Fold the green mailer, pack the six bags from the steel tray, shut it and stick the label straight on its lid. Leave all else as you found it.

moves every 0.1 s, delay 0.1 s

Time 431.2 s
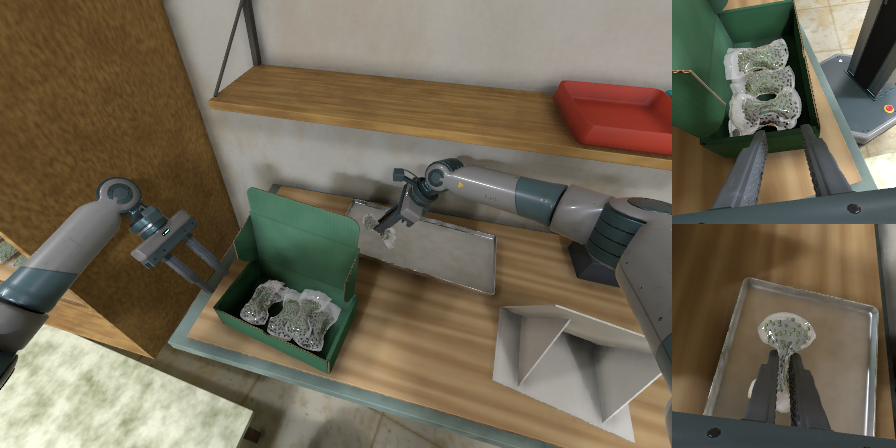C546 R534661401455587520531495595012e617581323 L434649346560576475461501408040e369612282 E500546

R511490443500495495505
R511489441500495494500
R510489438500494494497
R507488436500492493500
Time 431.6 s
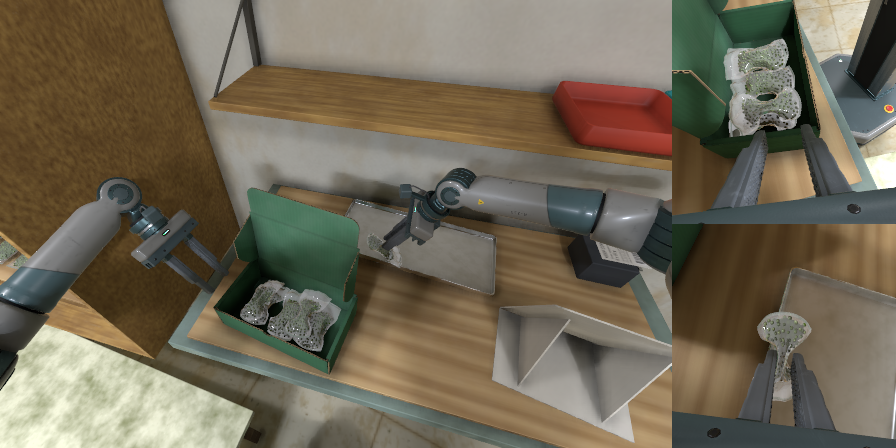C546 R538658380459590519525491596017e631575315 L434649346560576475461501408040e369612282 E500546

R503488435500489492500
R499487436500486490500e510486495
R496486437500483489500e503484502
R494485440499481488500
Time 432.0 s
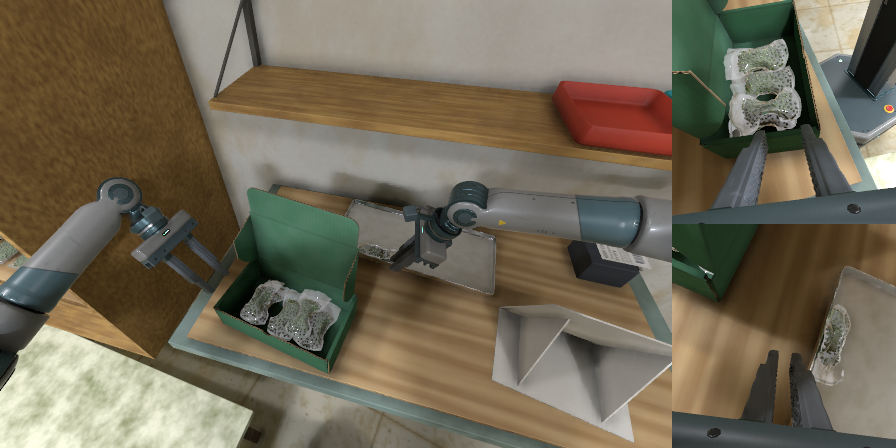C546 R539654359466593515512488599014e636571311 L434649346560576475461501408040e368612283 E500546

R492486444499480487500
R491486447499480487500
R489486449499479487500
R487485451500479487500
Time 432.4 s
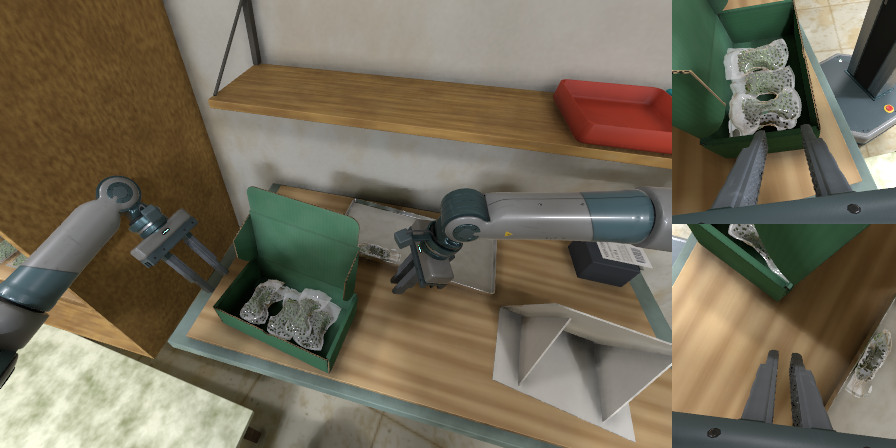C546 R537649342475596509491488599014e634567314 L434648346560576475461501408040e369612283 E500546

R484486453500479488500e466486528
R478488455500478489500
R473490458501478490500
R465493463501478491500
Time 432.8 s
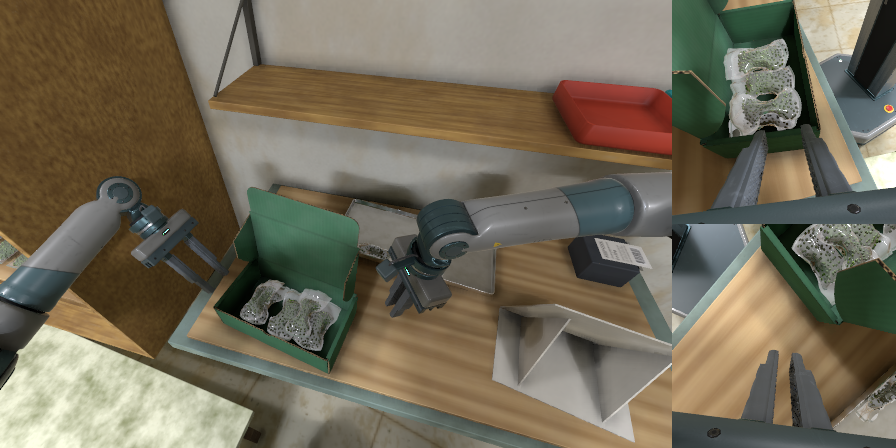C546 R531645325488599505463491593014e620563325 L434649346560576475461501408040e369612283 E500546

R459494467502478492500
R452495471502477493500e424497534
R449496474503477494500e420495530
R445497480503477495500e418494524
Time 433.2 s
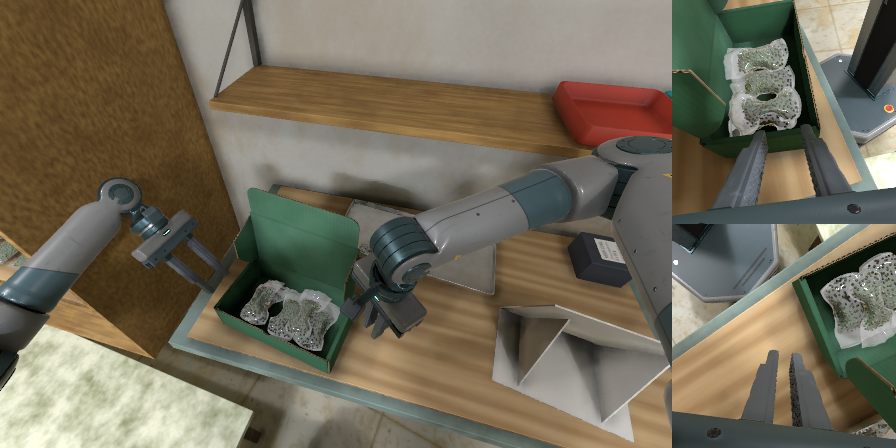C546 R517643314496600506440493580014e595562337 L434649346560576475461501408040e369612283 E500546

R443497487503478495500
R443498500504480495500
R444499513504483496500
R447499526505486496500
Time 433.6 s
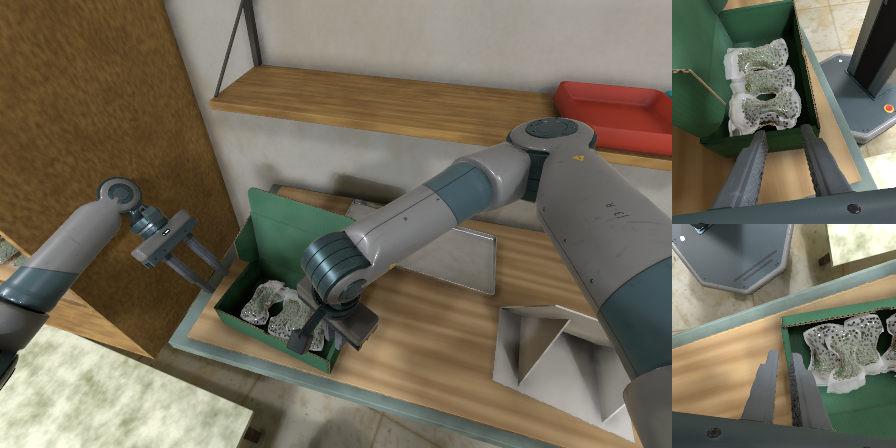C546 R498643311501600509422495562014e569559342 L434649346560576475461501408040e369612283 E500546

R450499534505488497500
R453499536505490497500
R455499535505491497500
R457501534505491497500
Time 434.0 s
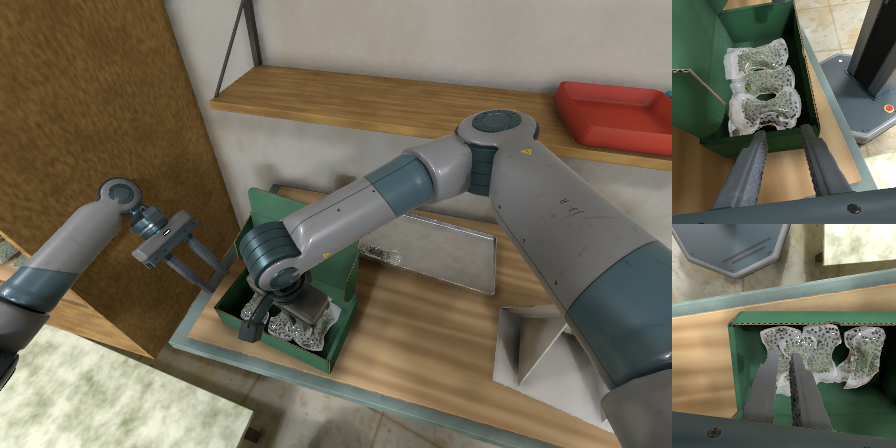C546 R483643320504599514414496551014e557558342 L434649346560576475461501408040e369612283 E500546

R461506533505491497500
R471518530504493498500
R483531526504495498500
R495539520
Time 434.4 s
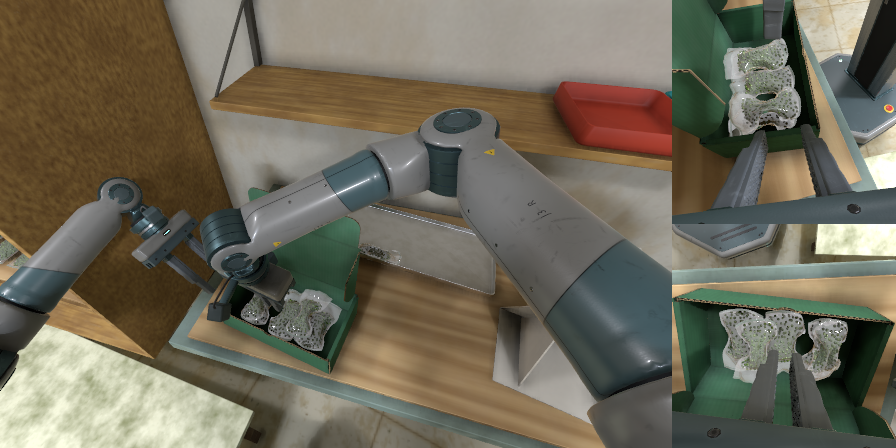C546 R469645332506598519410498543014e545557340 L435649346560576475461501408040e370612283 E500546

R502539515502499499500
R505538511501500499500
R505536509
R504531507500500499500
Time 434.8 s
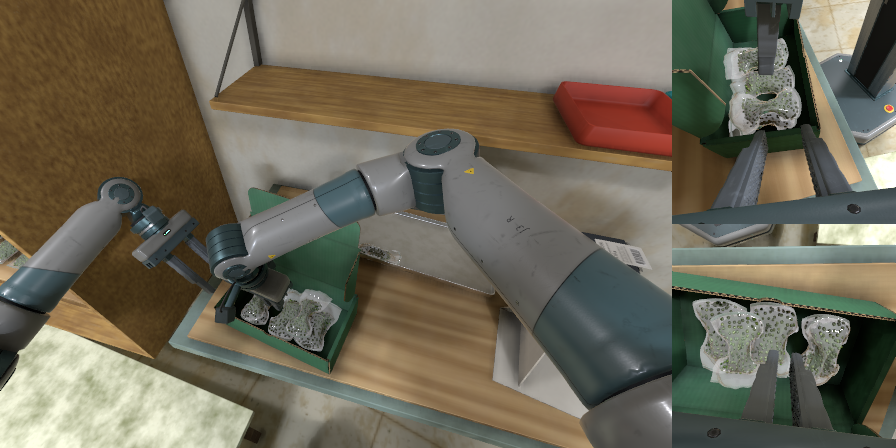C546 R468659338508597521409499541014e541567339 L435649346560576475461501408040e369612283 E500546

R504523505500500499500
R502513502
R502505501501500500532
hold
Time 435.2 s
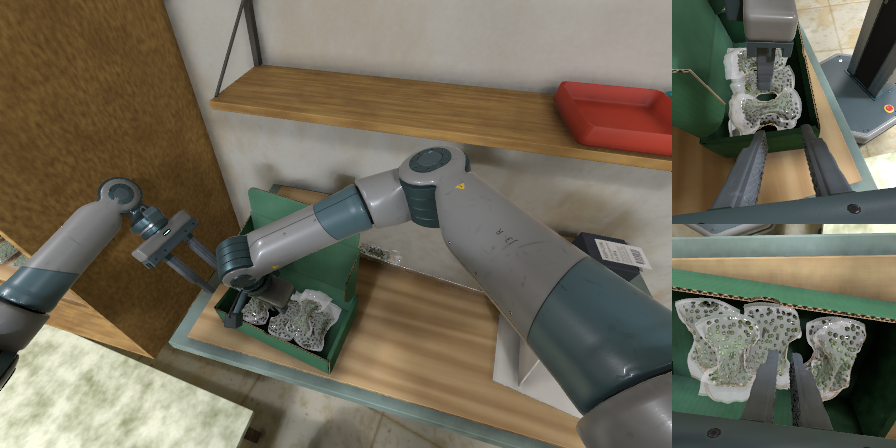C546 R469667340509597520409500541014e541571338 L435649346560576475461501408040e369612283 E500546

hold
hold
hold
hold
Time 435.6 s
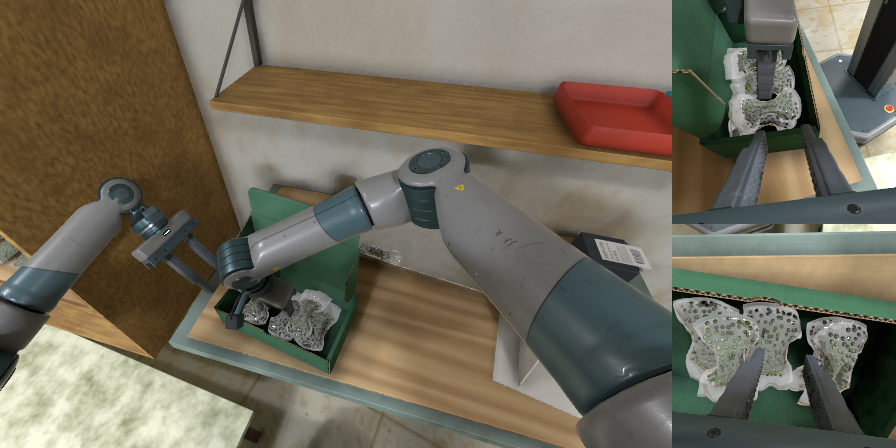C546 R469667340509597521409500541046e541571338 L434649346560576475461501408040e369612283 E500546

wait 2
R500493497
R500485494500500501500
R498472491
R499462487500500502500
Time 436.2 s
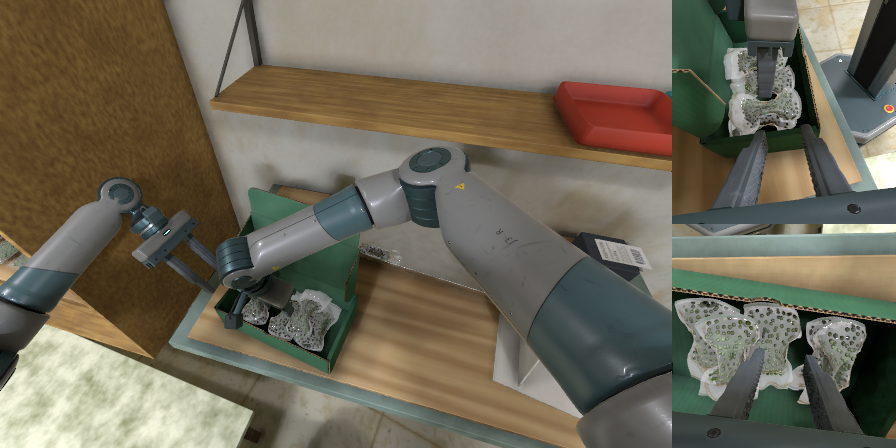C546 R469666339509597521409500541046e541570338 L435649346560576475461501408040e369612283 E500546

R502455482499501503500
R510455477498502504505
R523464473497505504500
R536476470496508504500
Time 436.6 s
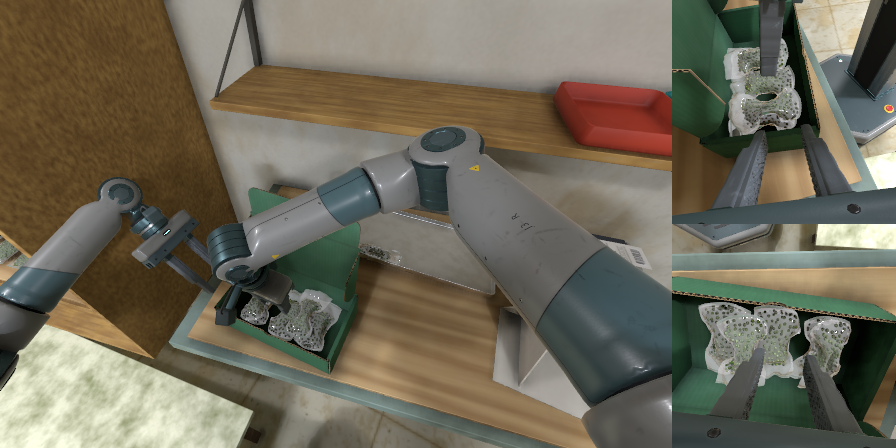C546 R470651333505598520409496542051e547560340 L435649346560576475461501408040e370612283 E500546

R546488467496510504500
R551494466495511505500
R554498465495512505500e552504501
R556499465494513505504
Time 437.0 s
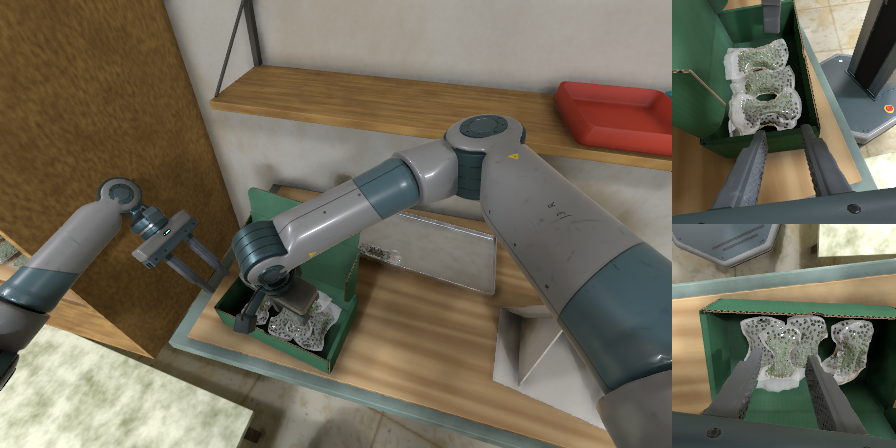C546 R482646324502599516414494550051e558560342 L435649346560576475461501408040e369612283 E500546

R559500471494516505500
R562500480494518505500
R563500493495521505500
R561500504495522504503
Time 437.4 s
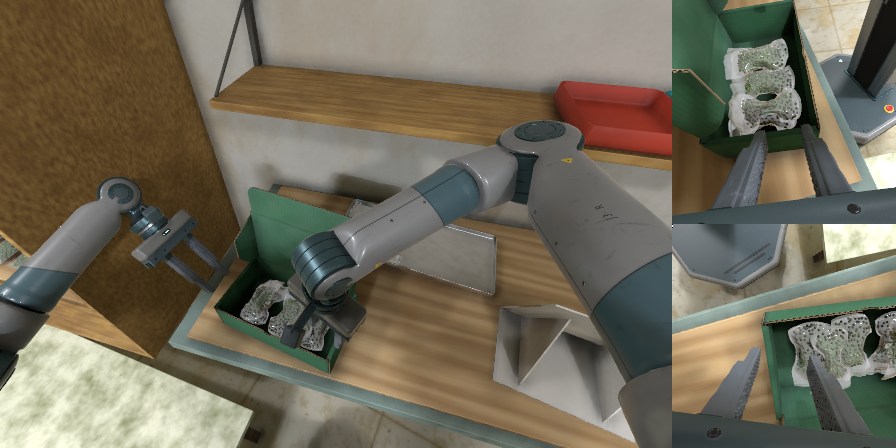C546 R501646315498599510424492565055e579562341 L434649346560576475461501408040e369612283 E500546

R556501512496523504500
R551502517496523504500e570500474
R547503521496524504500
R542504526497524504500
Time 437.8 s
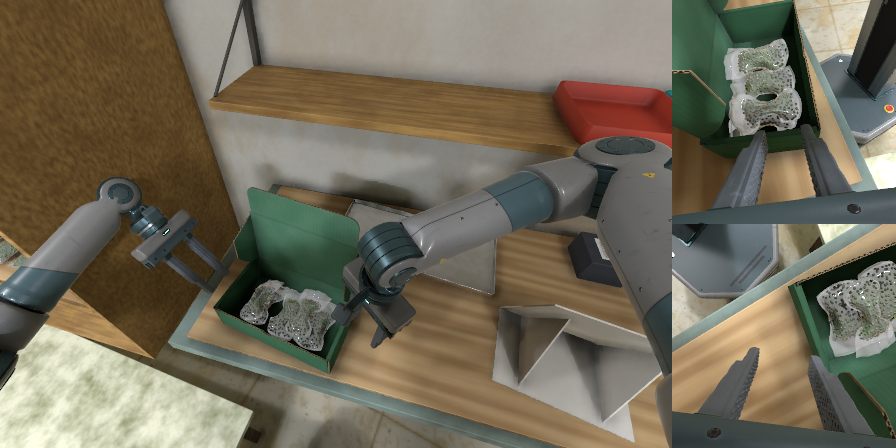C546 R520646318495600506444492582058e604563333 L434649346560576475461501408040e369612283 E500546

R536506532497524505500
R529509538498523505504
R522511544499523505500
R516512549499523505497e516506488
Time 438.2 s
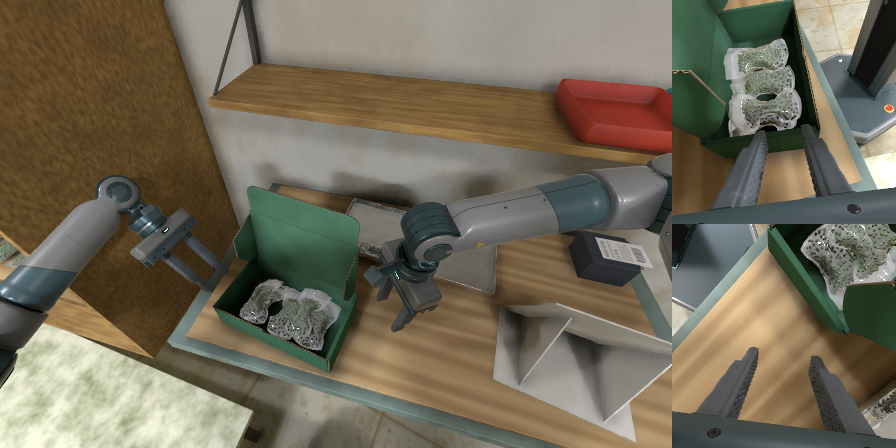C546 R532647328491599504469493595062e621563324 L434648346560576475461501408040e369612283 E500546

R511513552499523506500e509507492
R509513554499523506500e504508495
R507514555500523506500e500511498
R506514556500522505500e495512502
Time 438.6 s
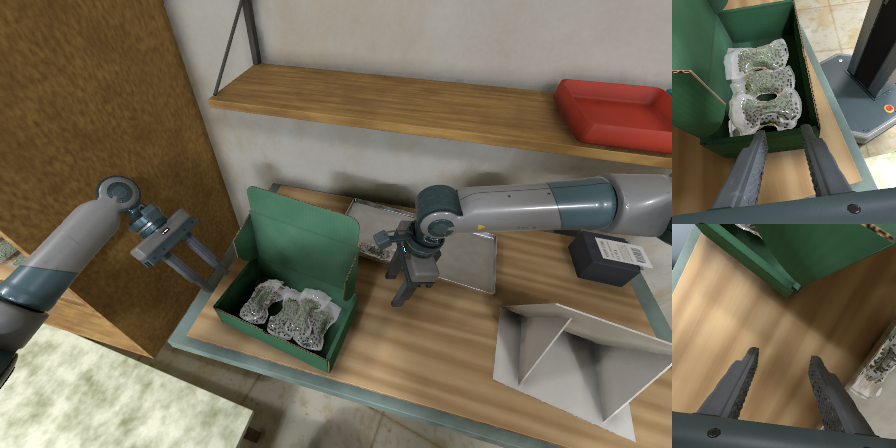C546 R537653348485599505499495600059e626567320 L434648346560576475461501408040e369612283 E500546

R502514556500520505500e489513505
R499513555500518505500e484512509
R494512554500515504500
R490514552499512504500
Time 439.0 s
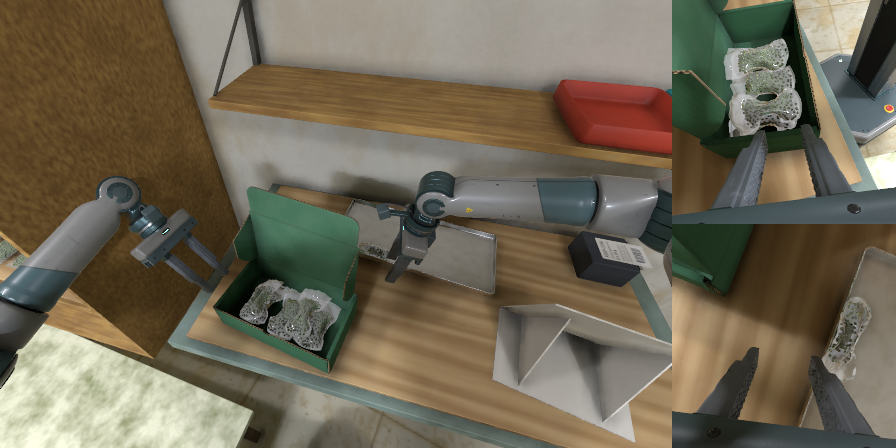C546 R537657364481598507520496598059e623570322 L434648346560576475461501408040e369612283 E500546

R487512550499510503500
R487511547500509503500
R489509538500507502500
R492506527501505501500
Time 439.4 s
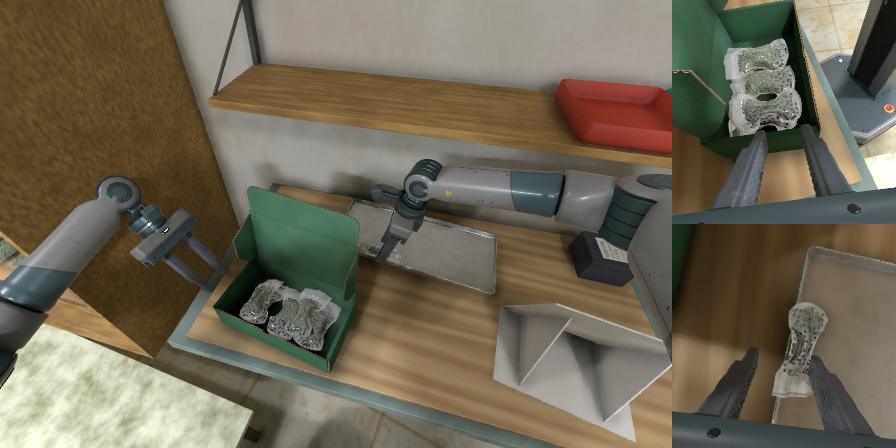C546 R533662383478597508534500594059e612574327 L434648346560576475461501408040e369612283 E500546

R495503515
hold
hold
hold
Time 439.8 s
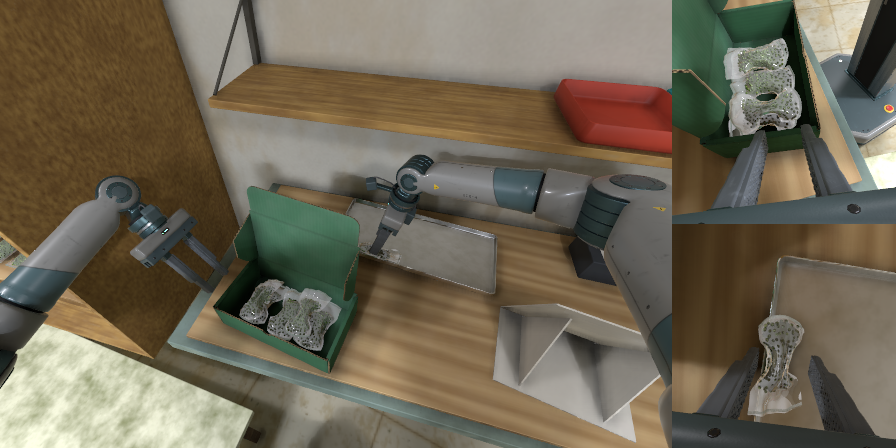C546 R532663389478597509537499593059e609575329 L434648346560576475461501408040e369612283 E500546

R500499499
hold
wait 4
R504505498500500501497
R506511497500500501496
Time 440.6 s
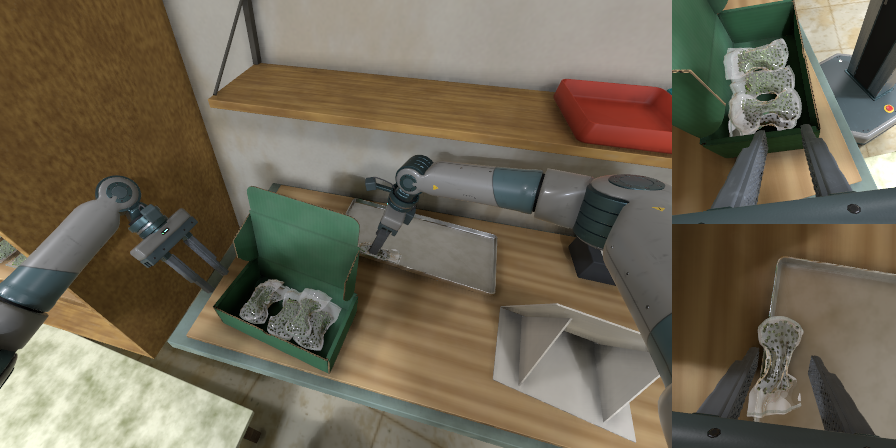C546 R531663389478597510537499593059e609575329 L434648346560576475461501408040e369612283 E500546

R507516497
R505516499500500500500
R505512502
R505506507
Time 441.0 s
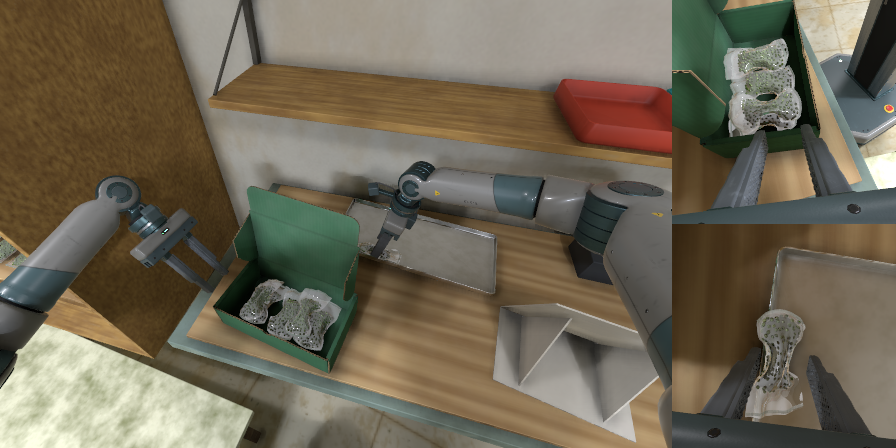C546 R533668389478597509537500593055e609579328 L434648346560576475461501408040e368612283 E500546

R505502510
R505501513
R506503514
R507504514
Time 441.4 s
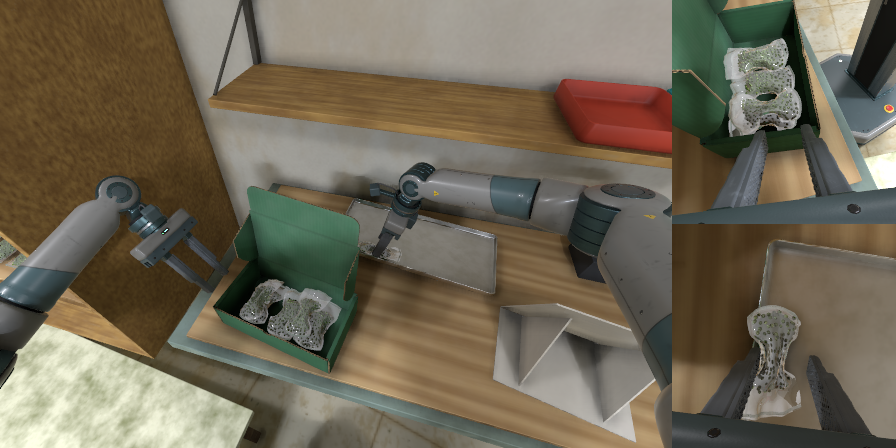C546 R534670392478597509537500593055e608579328 L434648346560576475461501408040e369612283 E500546

R506505512
R505505509
R502506504
R501506499
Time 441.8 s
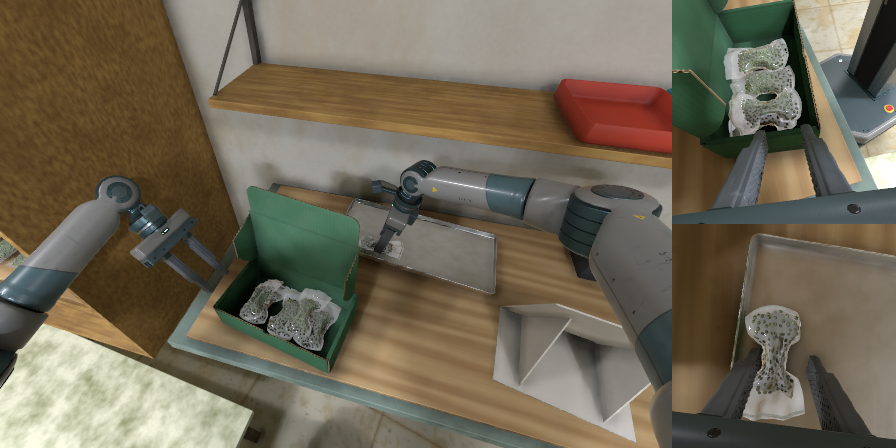C546 R536672397478597509537500593055e605581329 L434648346560576475461501408040e369612283 E500546

R499505496
R499504495
hold
hold
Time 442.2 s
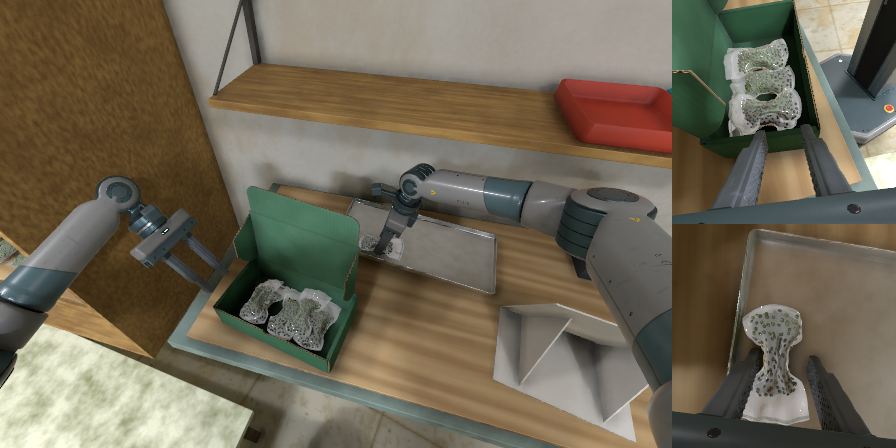C546 R536674396478597509537500593055e605582329 L434648346560576475461501408040e369612283 E500546

hold
hold
R499501499500500500497
R497501499
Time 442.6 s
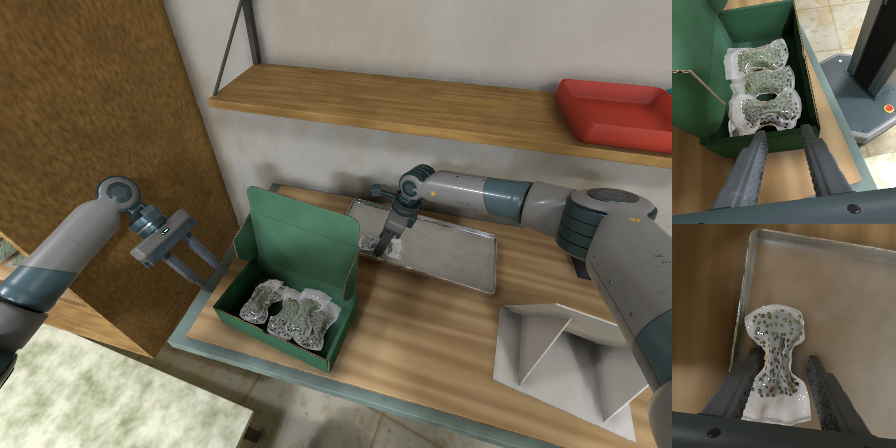C546 R536674396478597509537500593055e605582329 L434648346560576475461501408040e369612283 E500546

R497501500500500500497
hold
R498501500500500500497
hold
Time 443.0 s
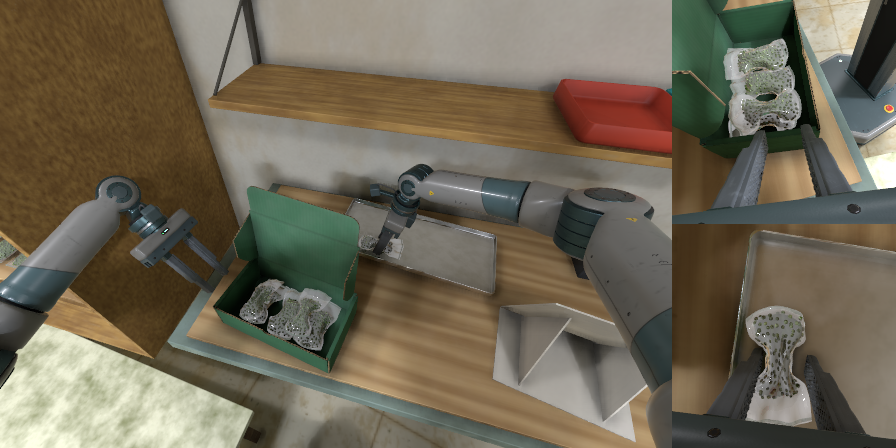C546 R535674396478597509537500593049e604582330 L434648346560576475461501408040e369612283 E500546

R499501499501500500497
hold
R500501499501500501497
hold
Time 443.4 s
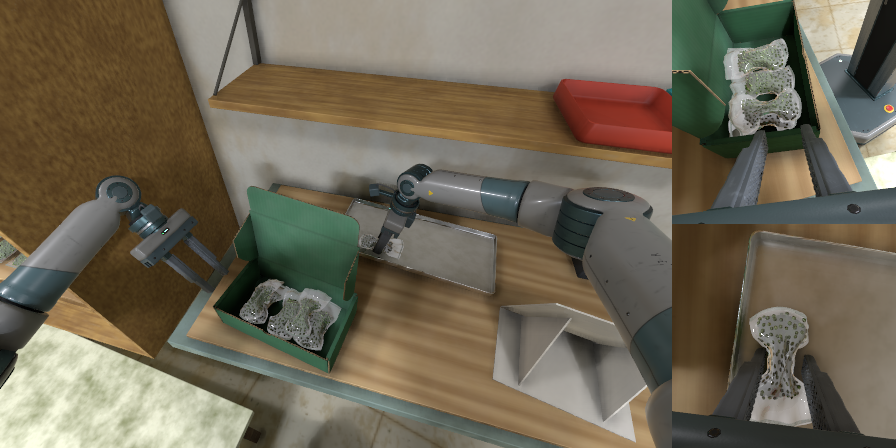C546 R535674396478597509537500593040e604582330 L434648346560576475461501408040e369612283 E500546

R500501499500500501497
hold
R500501500500500500497
hold
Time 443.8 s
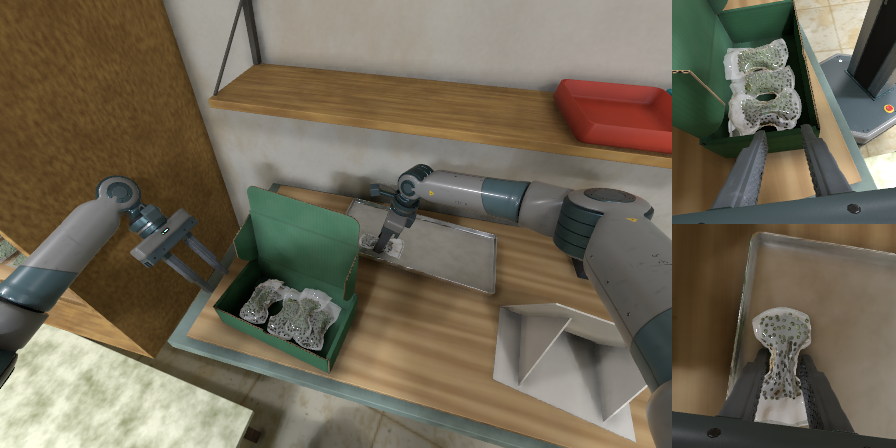C546 R535674396478597509537500593035e604582329 L434648346560576475461501408040e369612283 E500546

R500501499501500500497
hold
R500501499500500500497
hold
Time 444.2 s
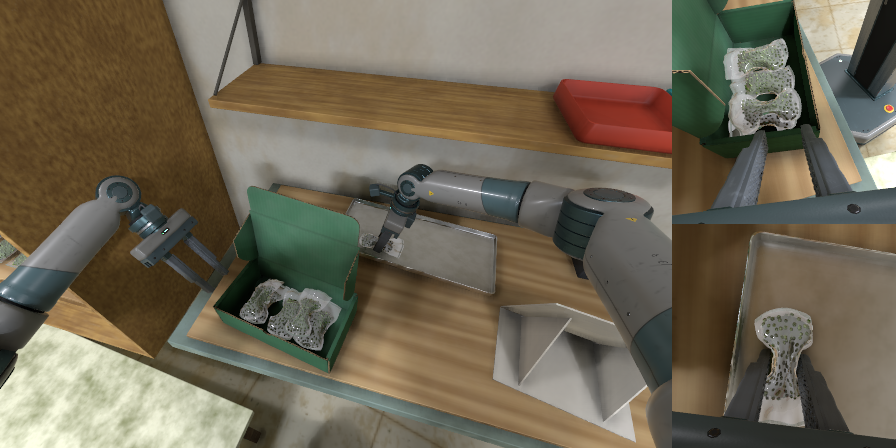C546 R535674396478597509537499593029e604582329 L434648346560576475461501408040e369612283 E500546

R501501500500500500497
hold
R501501499501500500497
hold
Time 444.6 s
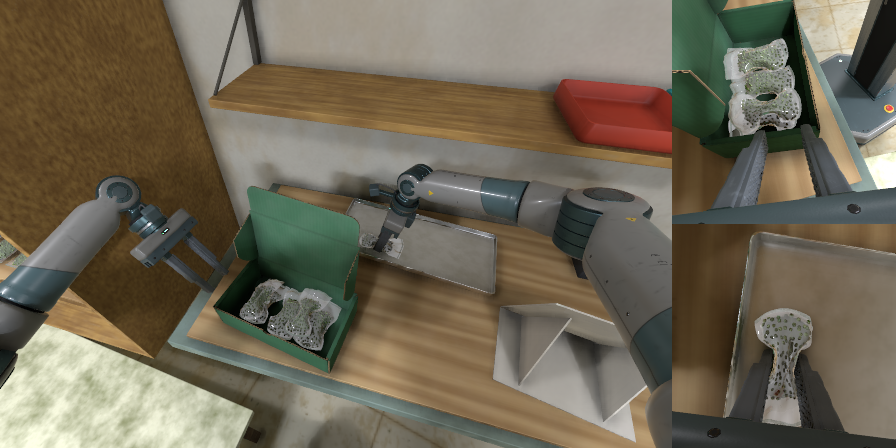C546 R535674396478597509537500593024e604582330 L434648346560576475461501408040e369612283 E500546

R501501499500500500497
hold
R501501500500500500497
hold
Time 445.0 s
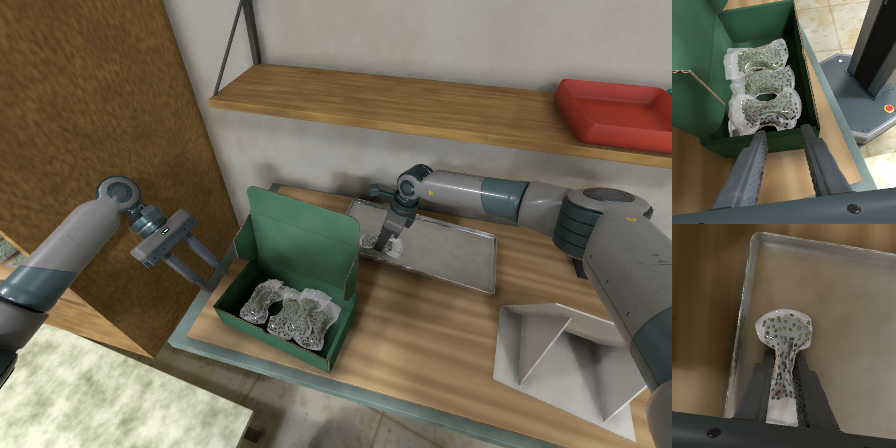C546 R535674396478597509537500593020e604582330 L434648346560576475461501408040e369612283 E500546

R501501499501500500497
hold
R501501499500500500497
hold
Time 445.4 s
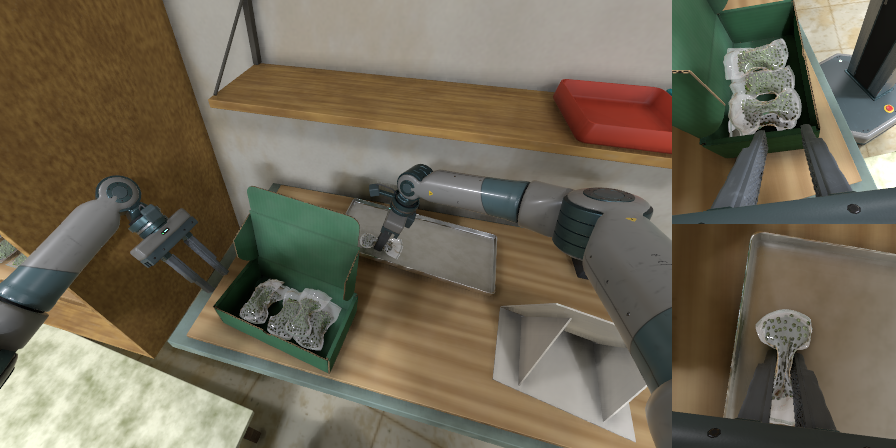C546 R535674396478597509537499593016e604582330 L434648346560576475461501408040e369612283 E500546

R501501500500500500497
hold
R501501500501500500497
hold
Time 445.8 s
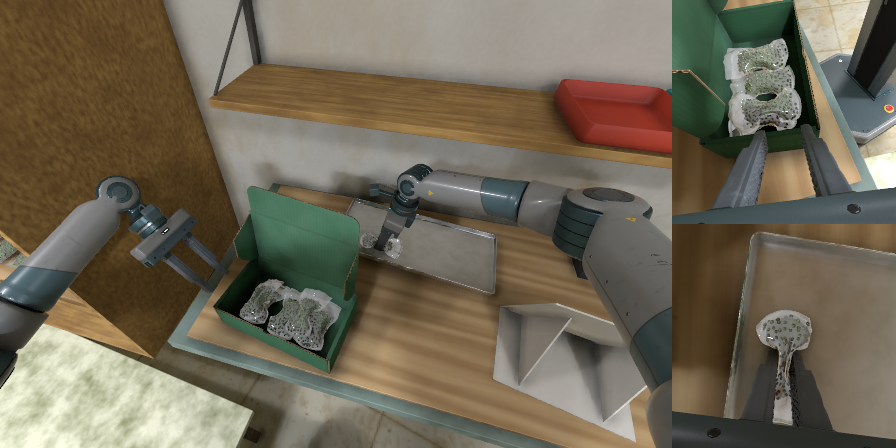C546 R535674396478597509537500593014e604582330 L434648346560576475461501408040e369612283 E500546

hold
hold
hold
R501501499500500500497
hold
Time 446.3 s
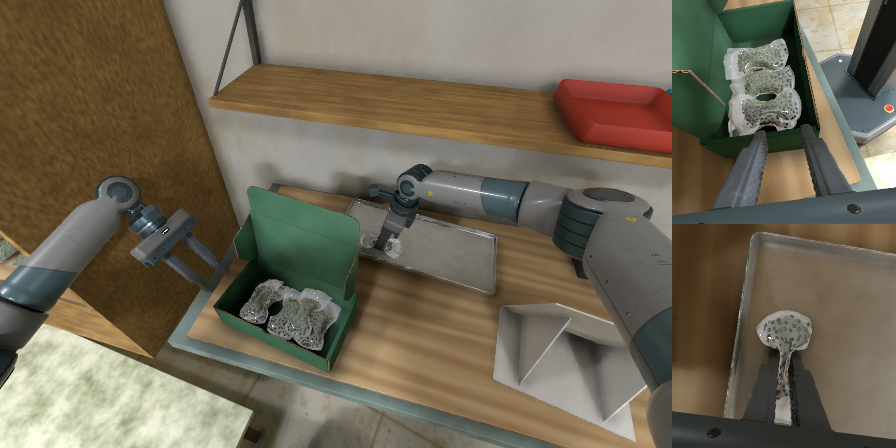C546 R535674396478597509537500593011e604582330 L434648346560576475461501408040e369612283 E500546

hold
R501499499501500501500
R501495498
R501488496501500503500
R501479495502500504497
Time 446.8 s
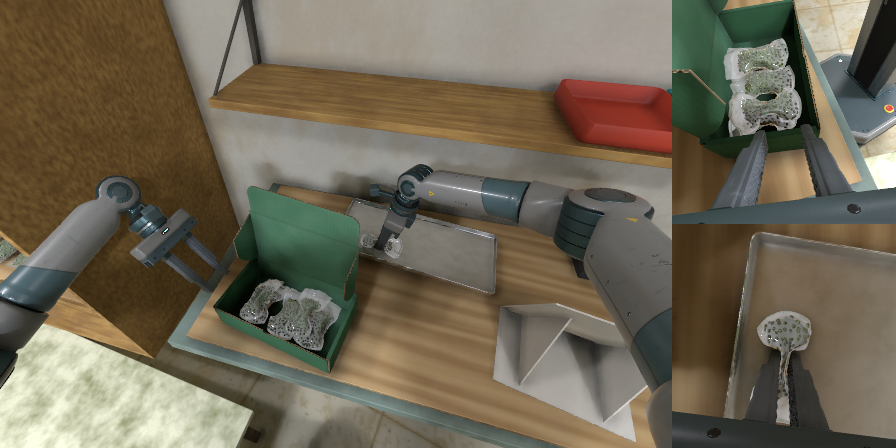C546 R535674395477597509537500593011e605581329 L434648346560576475461501408040e369612283 E500546

R501471492502500505500
R501468488503499505500e521485493
R502471481502498503500
R505478474501496501500
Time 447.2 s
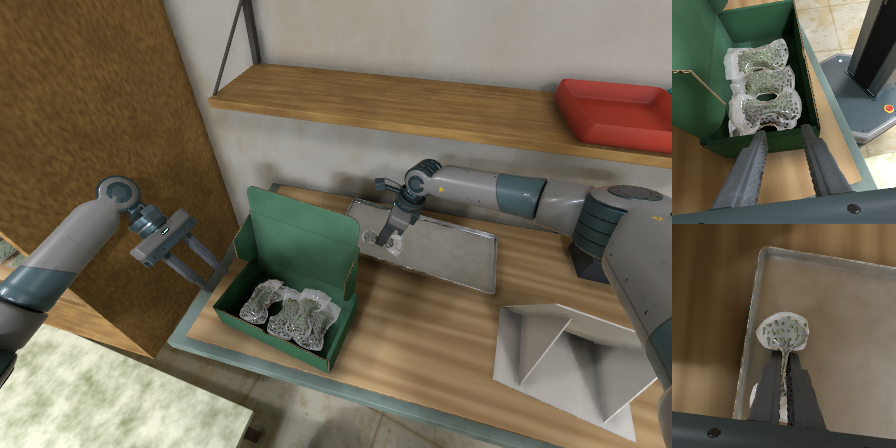C546 R535666394473596512537499593007e611578327 L434648346560576475461501408040e369612282 E500546

R508482466501493498500
R510483461501492497505
R511482455501490495500
R511481452501489494500
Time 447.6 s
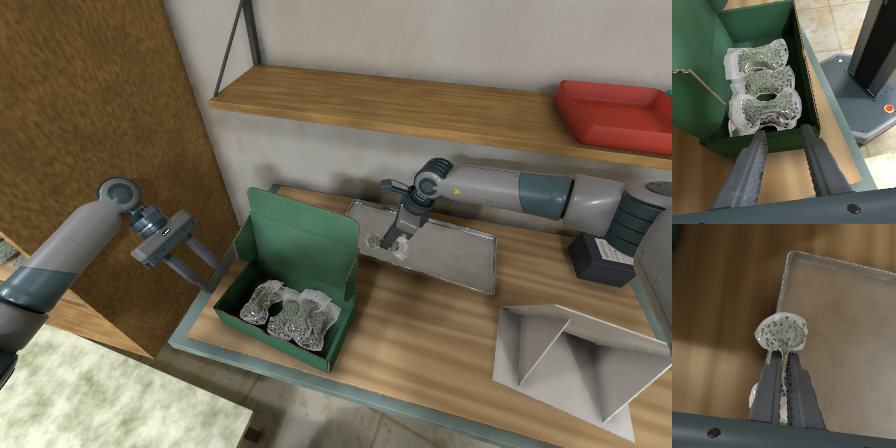C546 R537659382474596512530496595012e621573322 L434649346560576475461501408040e369612282 E500546

R509480448501487494497
R505481446500486494500
R501482445500485494497e511485495
R497483445500483494500e506485498
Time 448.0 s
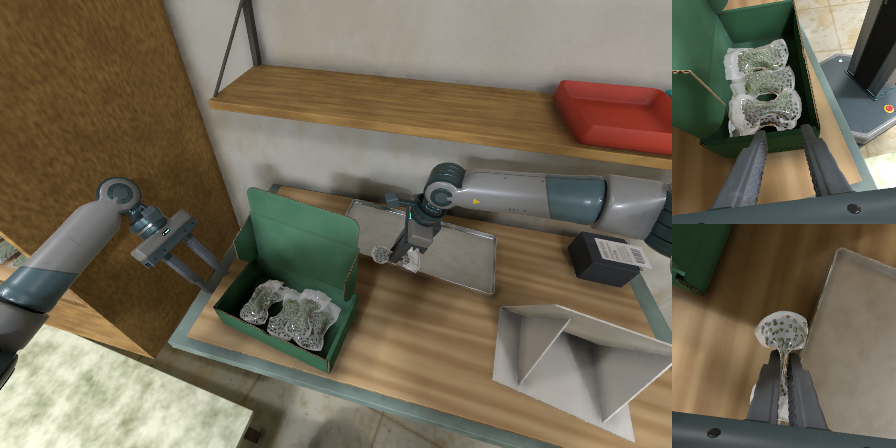C546 R540653366479597510515493599005e628568319 L434649346560576475461501408040e369612283 E500546

R494485444500482494504e502487501
R492485445500481494500e498489503
R491487444500480494500e493491506
R489486445500480494497
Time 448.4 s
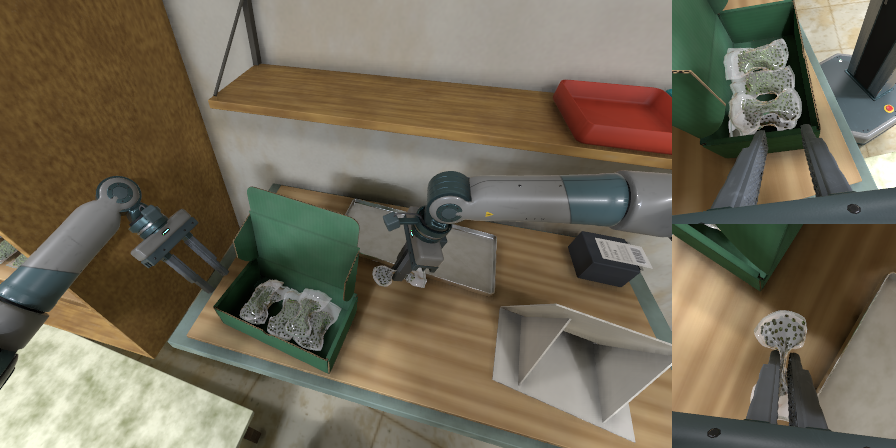C546 R538648350483598508497492600009e629565319 L434648346560576475461501408040e369612283 E500546

R489487445500480494500
R488486445500480494500
R489487451500482494503
R491490459500485495500
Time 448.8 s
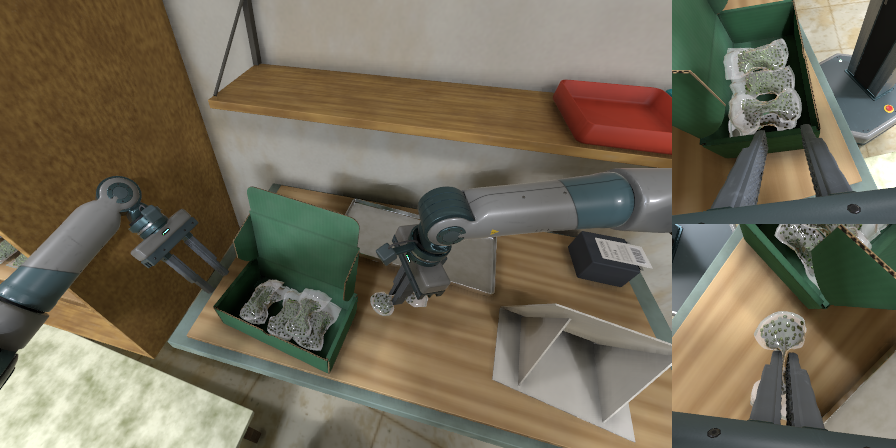C546 R534643330489599505471492595006e624562323 L434648346560576475461501408040e369612283 E500546

R494493472500490497500
hold
hold
hold
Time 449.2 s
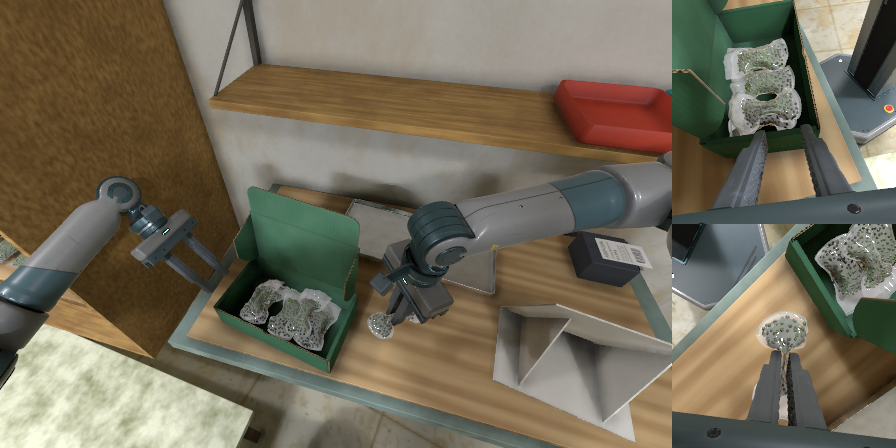C546 R532641321492600505460493592008e621561325 L434648346560576475461501408040e369612283 E500546

hold
hold
hold
hold
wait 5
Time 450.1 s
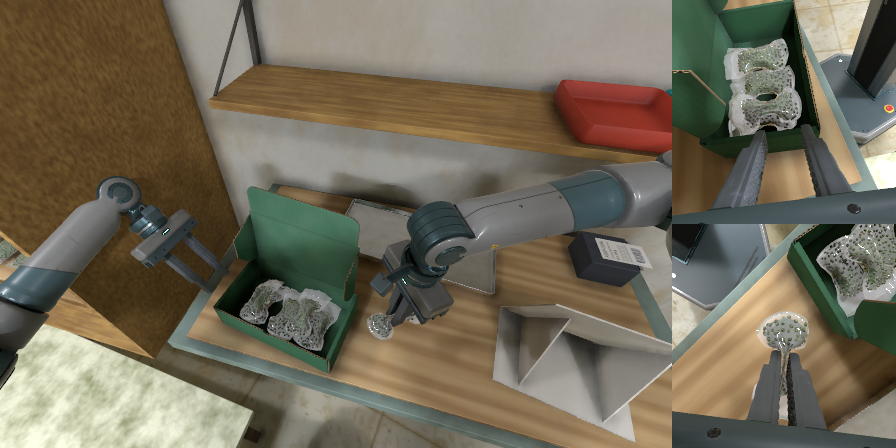C546 R532641321492600504460493591008e621561325 L434648346560576475461501408040e369612283 E500546

hold
R492499494500496499497e487496508
R482498490501492498500
R467498484502486497500
R456497480502481496500
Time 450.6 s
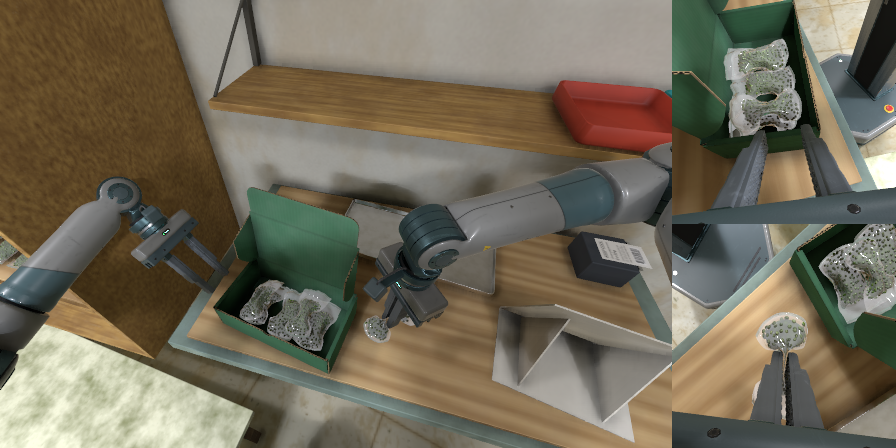C546 R527642319493600504453493588005e614561329 L434649346560576475461501408040e368612283 E500546

R448496477503478495500
R445496477503477495508e418496529
R444497482503477495500e418494524
R443498489503478495500
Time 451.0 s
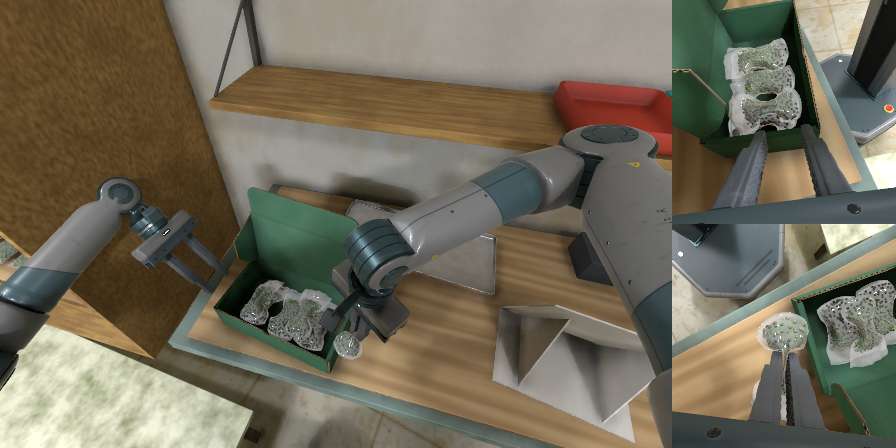C546 R510641312498600507432494573006e588560339 L434649346560576475461501408040e369612283 E500546

R443498501504480496500
R444497513505483496500
R448499524505486497500
R452500531505488497500
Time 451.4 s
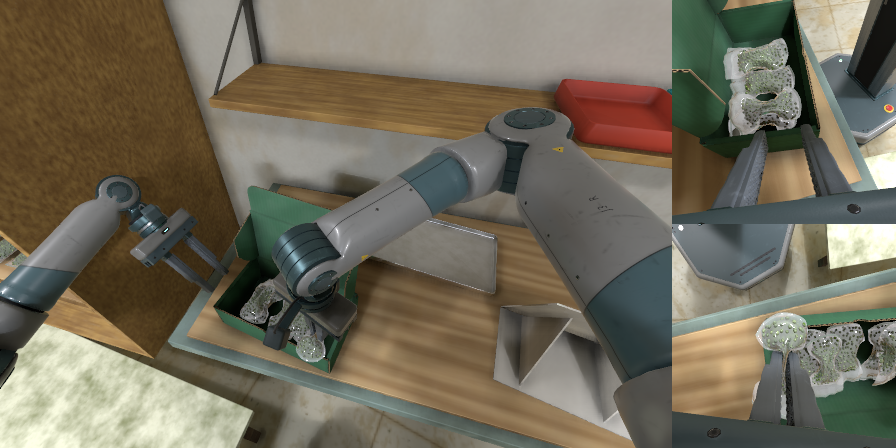C546 R491639315502599511418496557006e565556342 L434648346560576475461501408040e369612283 E500546

R454501536505490497500
R456501538505491497500
R458504538505491497500
R462509536505491498500
